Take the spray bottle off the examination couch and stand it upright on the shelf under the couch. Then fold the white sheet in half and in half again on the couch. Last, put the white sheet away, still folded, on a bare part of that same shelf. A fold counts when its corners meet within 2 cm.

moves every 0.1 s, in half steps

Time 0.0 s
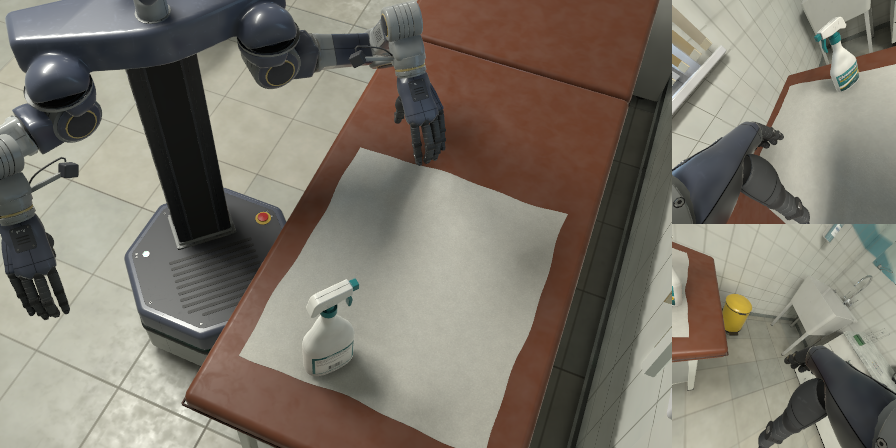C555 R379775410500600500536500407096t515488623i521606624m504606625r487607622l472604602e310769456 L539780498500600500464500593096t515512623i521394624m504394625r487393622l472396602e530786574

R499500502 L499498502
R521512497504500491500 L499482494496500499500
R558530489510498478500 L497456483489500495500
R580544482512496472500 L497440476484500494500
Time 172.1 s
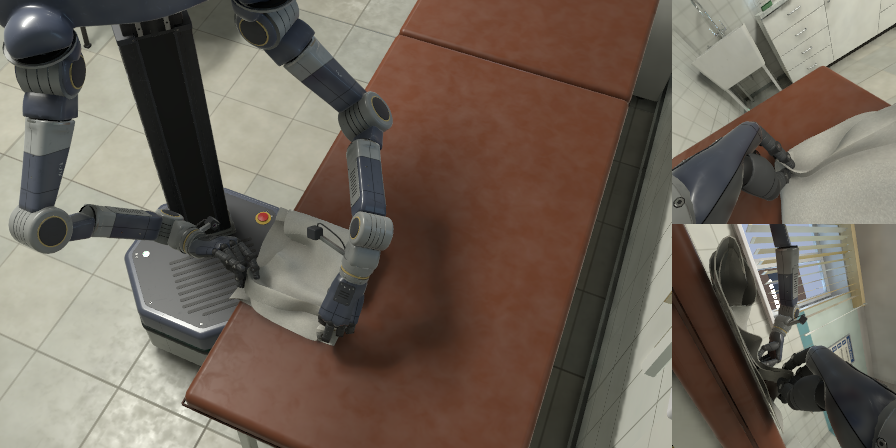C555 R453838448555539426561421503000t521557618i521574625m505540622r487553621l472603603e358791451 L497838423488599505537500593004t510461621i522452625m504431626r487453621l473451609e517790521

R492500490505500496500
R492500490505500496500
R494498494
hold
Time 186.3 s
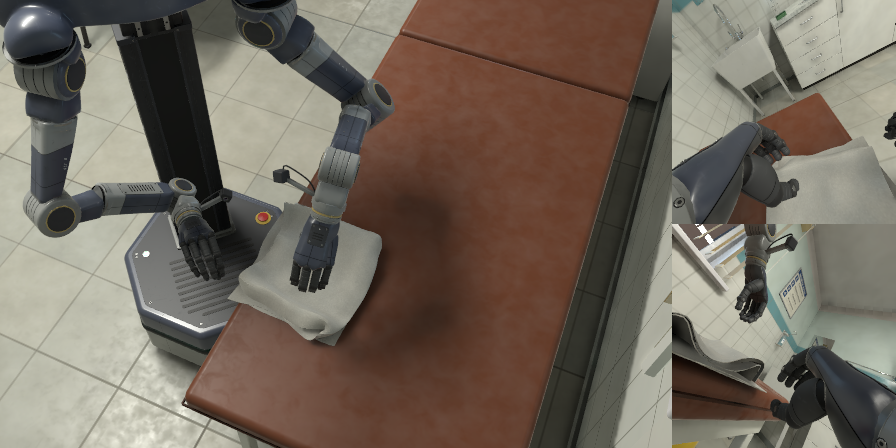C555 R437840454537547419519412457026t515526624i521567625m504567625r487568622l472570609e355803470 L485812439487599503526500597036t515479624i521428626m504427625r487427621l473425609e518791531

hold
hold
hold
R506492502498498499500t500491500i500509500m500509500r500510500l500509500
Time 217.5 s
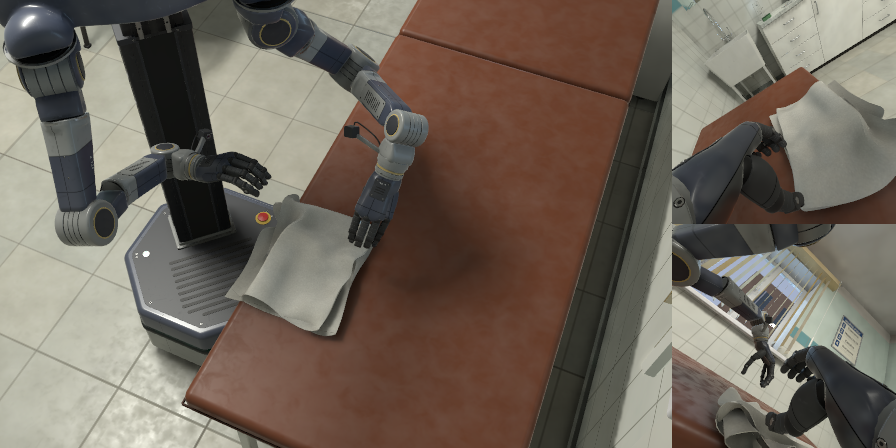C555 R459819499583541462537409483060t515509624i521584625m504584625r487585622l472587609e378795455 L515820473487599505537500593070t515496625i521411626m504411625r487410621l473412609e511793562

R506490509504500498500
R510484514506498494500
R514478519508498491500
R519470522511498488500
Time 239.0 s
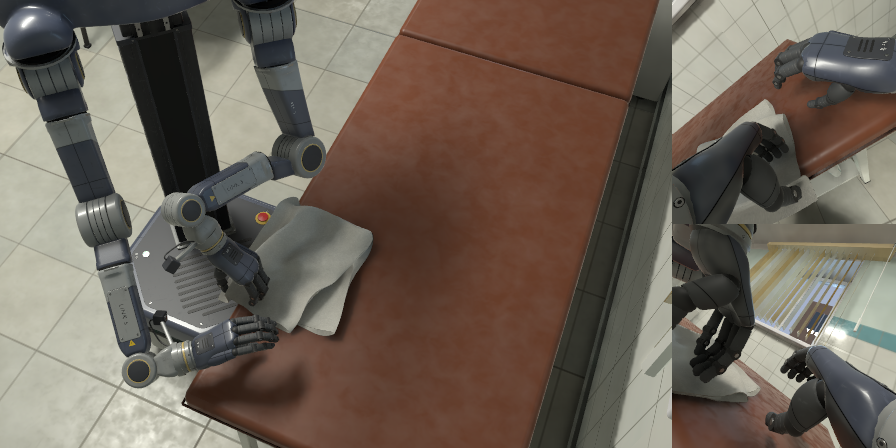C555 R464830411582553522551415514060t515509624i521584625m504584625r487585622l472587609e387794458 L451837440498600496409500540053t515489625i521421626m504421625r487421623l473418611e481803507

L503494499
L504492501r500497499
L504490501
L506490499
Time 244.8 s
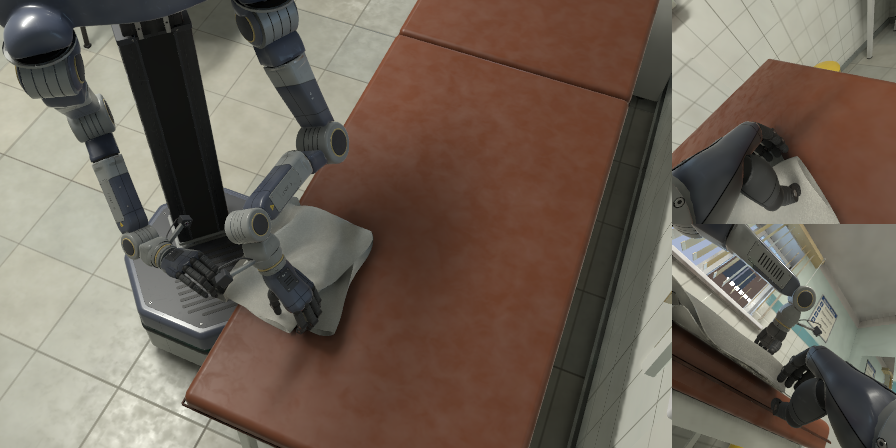C555 R439845448573541445533409475025t515527624i521567626m504567626r487568621l472570609e363804535 L477839426497600496422500563048t515485624i521422625m504421625r487421622l473419609e494802514

Rt500499500
hold
hold
hold
hold
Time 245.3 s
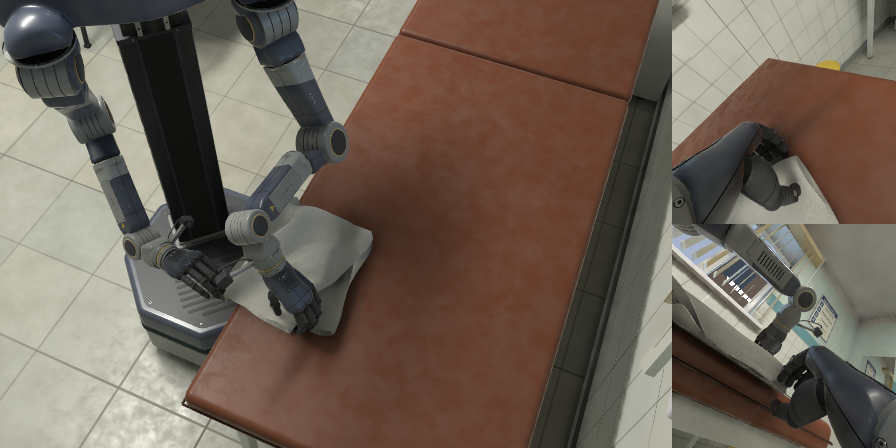C555 R440845448573541445533409475026t515526624i521567625m504567625r487568621l472570609e363805534 L477840426497600496422500562048t515485624i521422625m504421625r487421622l473419609e494802514

R506500499t500504500i500496500m500496500r500496500l500496500 Lt500496500i500504500m500504500r500504500l500504500
R509498497t500505500i500495500m500495500l500495500 Lt500495500i500505500m500505500r500505500l500505500
R509498497t500505500i500495500m500495500r500495500l500495500 Li500505500r500505500l500505500
R509498497t500504500i500495500m500495500r500496500l500495500 Lt500496500i500505500m500505500r500505500l500505500
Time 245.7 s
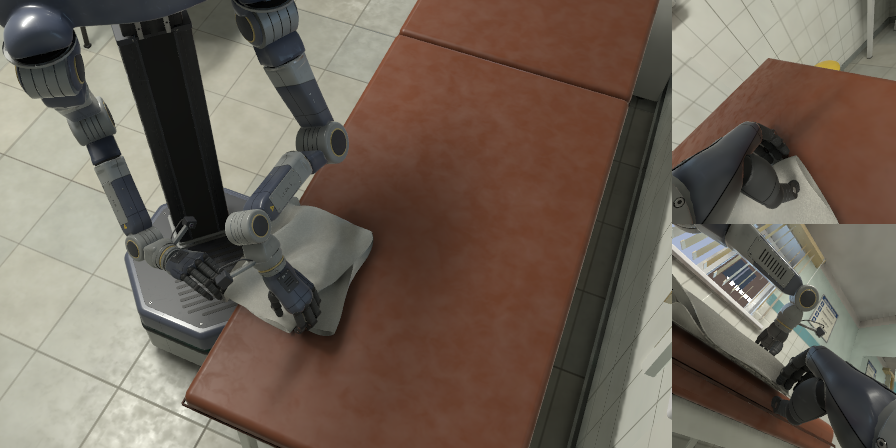C555 R442845447573541445533409475016t515531624i521562625m504562625r487563621l472565609e363805533 L477840426497600496422500563038t515480624i521427625m504426625r487426622l473425609e494802514

R507500497t500504500i500495500m500495500r500496500l500495500 L499500502t500497500i500505500m500505500r500505500l500505500
R503500499t500504500i500495500m500495500r500495500l500495500 Lt500497500i500505500m500505500r500505500l500505500
Rt500504500i500495500m500494500r500495500l500495500 Lt500496500i500505500m500505500r500505500l500505500
Rt500505500i500495500m500494500r500495500l500495500 Lt500496500i500505500m500505500r500505500l500505500
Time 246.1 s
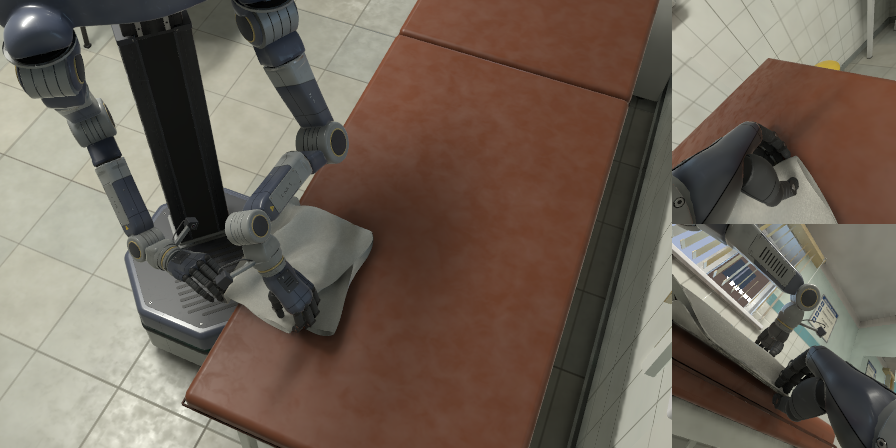C555 R442845446573541445532409475006t515535625i521557626m504556626r487557621l472559609e363806532 L477840426497600496422500563028t515476624i521433625m504433625r487433622l472431609e493802514

Rt500505500i500494500m500494500r500495500l500495500 Lt500496500i500505500m500505500r500505500l500505500
Rt500506499i500493499m500493499r500495500l500495500 Lt500496500i500505500m500505500r500505500l500505500
Rt500505499i500491498m500492499r500495500l501495500 Lt500496500i500505500m500505500r500505500l500505500
Rt500510497m501495498r500494500l501494500 Lt500496500i500506500m500505500r500505500l500505500
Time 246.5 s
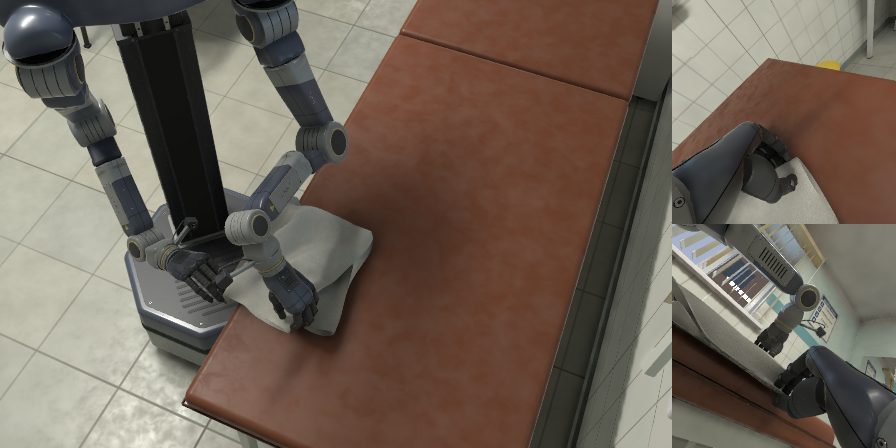C555 R442844446573541445532409475005t515533626i522554627m503552627r487551622l472552609e363805532 L477840426497600496422500562017t516471624i521439626m504439625r487439622l472438609e493802514

Rt502525491i498486494m501492495r500495500 Lt499496500i500506500m500505500r500505500l500505500
R502502501t504537484i497480491m501489493 Lt499495500i500506500m500505500r500505500l500505500
Rt504539481i497477490m501487493 Lt500495500i500507499m500505500r500505500l500505500
Lt500495500i500507499m500505500r500505500l500505500
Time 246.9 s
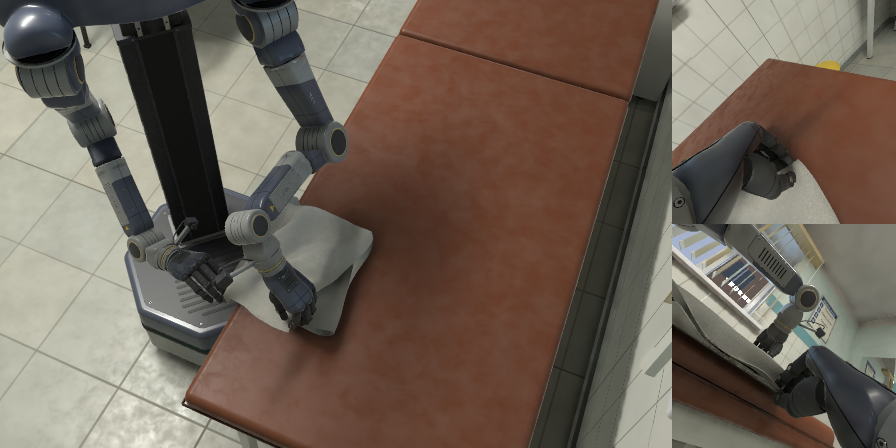C555 R442844446573540445532408476002t516537625i522554627m503553627r487549622l473549609e363806532 L477840426497600496422500562008t515468625i521446626m504444626r487446622l472444609e494802514

Rr501495497 Lt500494500i500507499m500506500r500506500l501505500
Lt500493499i500505499m500507499r500506500l501505500
Lt500493499i500505498m500503498r500505500l500505500
Lt501483495i499507497m501507496l500503500
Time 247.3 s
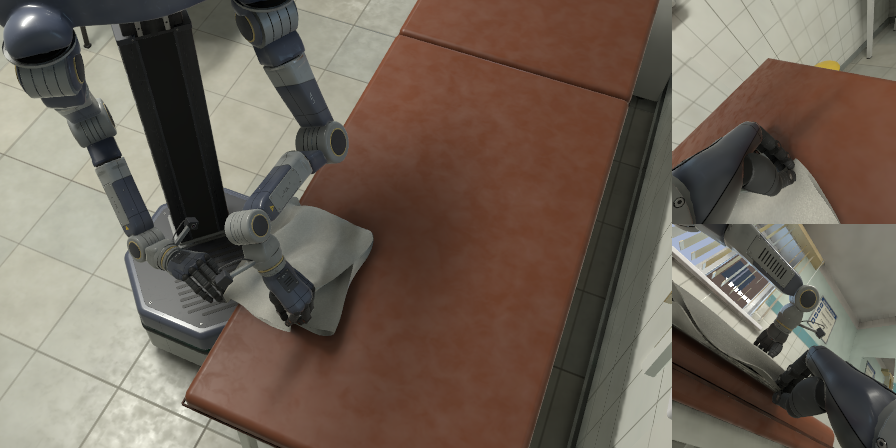C555 R442844446573540445532408476001t516537625i522554627m503552626r487548621l473549609e363806532 L477840426497600496422500563002t515466625i521453624m503445627r487452622l472450609e494802514

Lt503472489i499512495m501510495
Lt504464482i498515493m501514494
hold
hold
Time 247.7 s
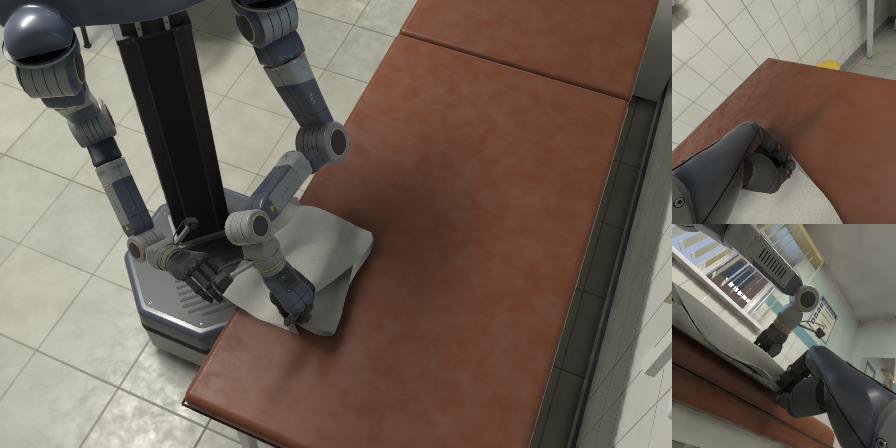C555 R442844446573540445532408476001t516537625i522554627m503552626r487548621l473549609e363806532 L477840426497600496422500563000t514456623i522454624m502447626r487453622l472451609e493802514

Lt505472485i497515492m503513494
Li497516492
hold
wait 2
Lt504476488i497514493m500511494r500497500l499498501
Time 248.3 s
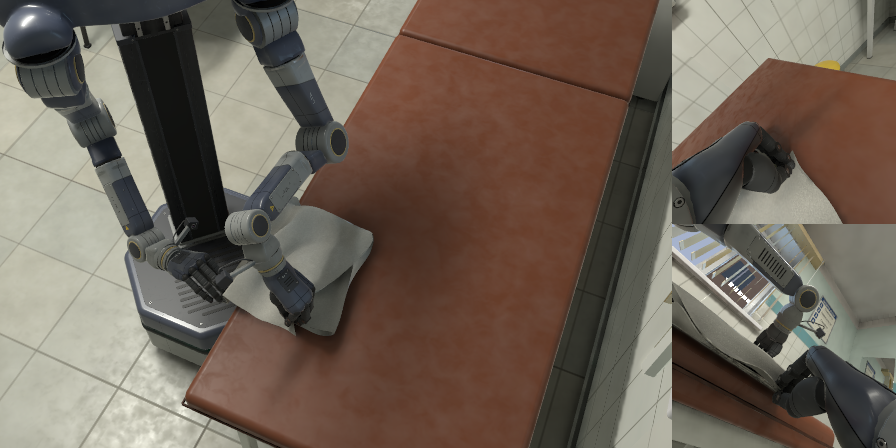C555 R442844446573540445532408476001t516537625i522554627m503552626r487548621l473549609e363806532 L477840426497600496422500562000t514456623i522453625m504446627r487453622l472451609e493802514

Lt502498498i500496500m499496498r499485502l496487503
Lt501524502i501474502m500481499r499470502l499475502
Lt502534503i499463501m501469499r500466500l502470500
Lt501536502i499470501m501474499r501477498l502477498
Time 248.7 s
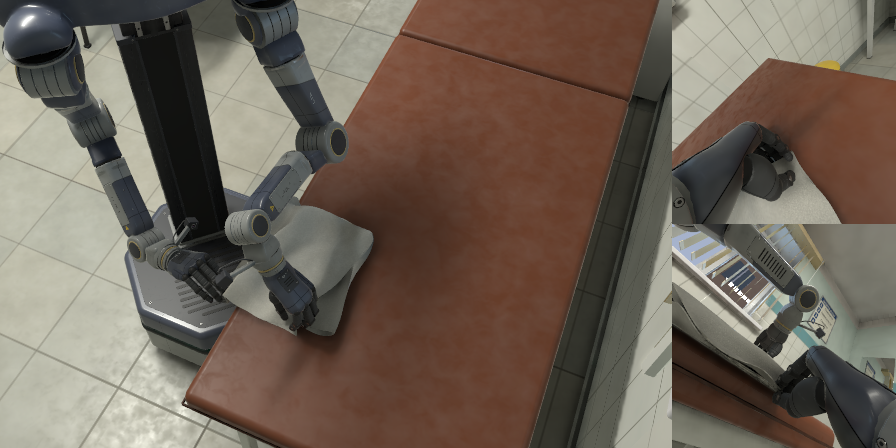C555 R442844446573540445532408476001t516537625i522554627m503552626r487548621l473549609e363806532 L477840426497600496422500563030t515474624i523431627m504427626r486425624l471427612e494802514

Lt500523499i498480498m501484498l501487498
Lt500509499i499493499m500496499r501496499l501492498
Lt500501500i499498499
Li500501500
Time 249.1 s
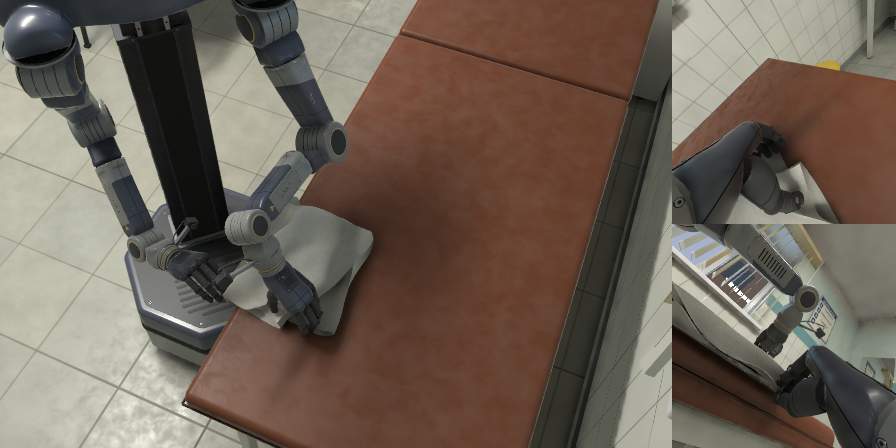C555 R442844446573540445532408476001t516537625i522554627m503552626r487548621l473549609e363806532 L477840426497600496422500563066t515494624i521413625m504413625r488414622l473411609e493802514

hold
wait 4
L499496502
L500490500
L503484499
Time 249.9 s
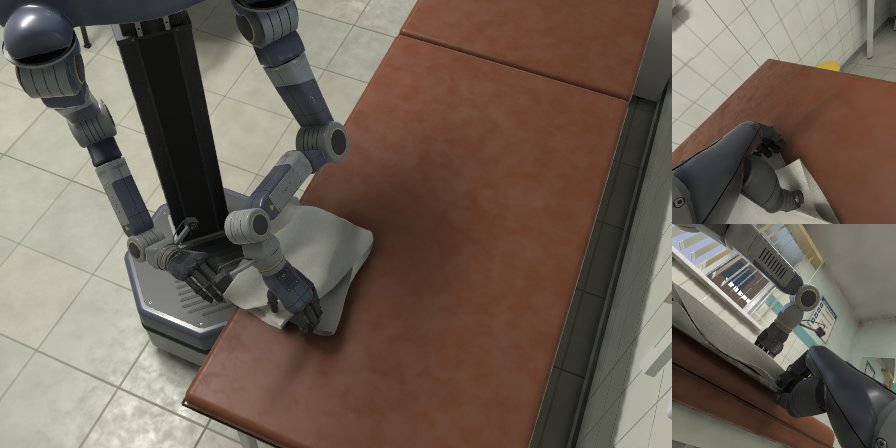C555 R442844446573540445532408476001t516537625i522554627m503552626r487548621l473549609e363806532 L477839426497600496422500563065t515493625i521414625m504413625r488414622l473411609e494802514

L503482499
L503484499
L503484499
L503482499
